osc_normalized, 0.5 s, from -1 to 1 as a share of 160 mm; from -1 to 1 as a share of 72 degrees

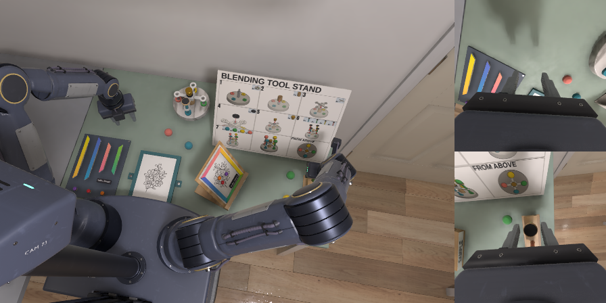R 359 -522 95, 25 0 -97, 0 -100 0, 44. L 445 165 94, 0 0 -100, 44 -90 0, 48. Base. Camera -9 -276 1105, 36 6 -93, 17 -99 0

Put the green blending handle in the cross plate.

[-0.006, 0.001, -0.026, 0.002, 0.001, 0.000, 0.25, 0.000, 0.000, 0.000, 0.000, 0.000, 0.000, 0.14, 0.000, 0.000, 0.000]
